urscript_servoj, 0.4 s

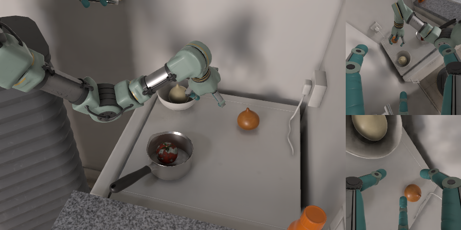R joints 37 -5 23 92 139 130 142, 621 -246 62, 47 25 -85, 82 -48 32, 75, tips 0 -46 146, 39 23 146, -40 23 147. L joints 155 21 -147 140 164 14 55, 398 4 351, 39 -66 -65, -86 -51 1, 142, tips 0 82 147, 71 -41 147, -71 -41 147. Torso joints 487. Camera 103 -917 739, 36 64 -68, 87 -49 -1
servoj([0.6541, -0.0867, 0.4013, 1.6138, 2.4237, 2.2642, 2.4735]) # right
rq_move(120) # right
set_thumb([0.000, -0.046, 0.146]) # right
set_index([0.039, 0.023, 0.146]) # right
set_middle([-0.040, 0.023, 0.147]) # right
servoj([2.7047, 0.3627, -2.5605, 2.4494, 2.8595, 0.2376, 0.9631]) # left
rq_move(0) # left
set_thumb([0.000, 0.082, 0.147]) # left
set_index([0.071, -0.041, 0.147]) # left
set_middle([-0.071, -0.041, 0.147]) # left
set_torso([0.487])

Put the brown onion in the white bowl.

servoj([0.8218, -0.1061, 0.7918, 1.3557, 2.4597, 1.8688, 2.5963]) # right
rq_move(121) # right
set_thumb([0.000, -0.045, 0.146]) # right
set_middle([-0.040, 0.022, 0.147]) # right
servoj([2.7041, 0.3626, -2.5607, 2.4502, 2.8589, 0.2391, 0.9625]) # left
